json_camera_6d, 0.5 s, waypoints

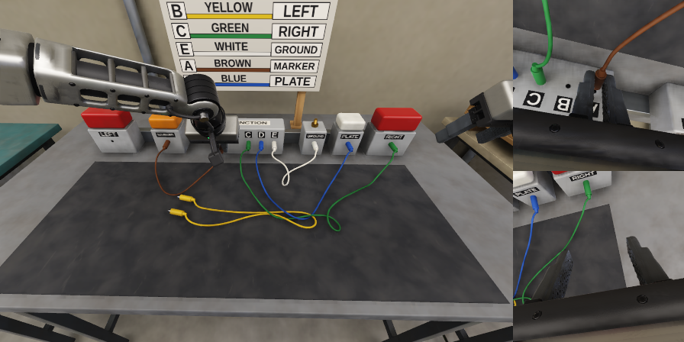R 384 -65 385, 1 29 96, 100 2 -2, 66. L -95 -63 557, 1 29 96, -100 -1 1, 11. Base. Head 0 43. Camera 387, 0 -73 -68
{"right": {"position": [0.384, -0.065, 0.385], "rotation": [0.021, -0.957, 0.288, 1.000, 0.016, -0.019], "gripper": 0.066}, "left": {"position": [-0.095, -0.063, 0.557], "rotation": [-0.012, 0.956, -0.293, -1.000, -0.009, 0.013], "gripper": 0.011}, "base": [0.000, 0.000, 0.000], "head": [0.001, 0.749]}

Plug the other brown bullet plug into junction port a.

{"right": {"position": [0.384, -0.065, 0.385], "rotation": [0.021, -0.957, 0.288, 1.000, 0.016, -0.019], "gripper": 0.065}, "left": {"position": [-0.095, -0.069, 0.564], "rotation": [-0.011, 0.956, -0.293, -1.000, -0.008, 0.013], "gripper": 0.000}, "base": [0.000, 0.000, 0.000], "head": [0.001, 0.749]}
